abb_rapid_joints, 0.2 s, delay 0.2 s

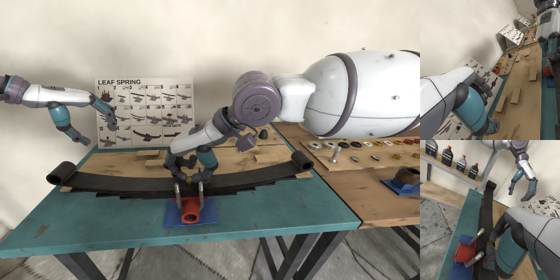R joints 142 47 -97 127 95 -47 11, 576 25 99, 2 7 -100, 31 95 7, 2, tips 24 42 133, 27 73 135, 9 55 86. L joints -24 105 70 110 116 -45 -20, 718 298 169, 17 -20 -97, -63 73 -26, 57, tips 21 -19 153, 30 -97 155, 6 -96 155. Torso joints 277. Base. Head -4 31. Camera 268 -6 399, 85 -6 -52, -7 -100 0
T_ROB_R: MoveAbsJ [141.8,46.7,-96.6,127.1,94.7,-46.8,10.6], vmax, fine, tool0;
T_ROB_R: g_MoveTo 1.9;
T_ROB_R: Set_thumb [24.0,41.7,132.9];
T_ROB_R: Set_index [26.9,73.4,135.4];
T_ROB_R: Set_middle [8.7,54.6,85.9];
T_ROB_L: MoveAbsJ [-23.7,105.5,70.0,110.4,116.2,-45.5,-20.1], vmax, fine, tool0;
T_ROB_L: g_MoveTo 57.0;
T_ROB_L: Set_thumb [21.3,-19.0,152.9];
T_ROB_L: Set_index [29.9,-96.7,154.8];
T_ROB_L: Set_middle [5.8,-96.1,154.7];
Set_torso [276.9];
Set_base [0.0,0.0,0.0];
Set_head [-4.0,31.0];

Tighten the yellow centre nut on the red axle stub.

T_ROB_R: MoveAbsJ [141.7,46.5,-96.6,127.1,94.4,-46.7,10.8], vmax, fine, tool0;
T_ROB_R: g_MoveTo 3.3;
T_ROB_R: Set_thumb [23.9,40.6,132.9];
T_ROB_R: Set_index [26.7,74.5,135.4];
T_ROB_R: Set_middle [8.8,54.7,86.7];
T_ROB_L: g_MoveTo 56.7;
T_ROB_L: Set_thumb [21.3,-19.3,152.8];
T_ROB_L: Set_index [29.8,-96.6,154.8];
T_ROB_L: Set_middle [5.8,-96.0,154.7];
Set_base [-0.1,0.0,0.0];
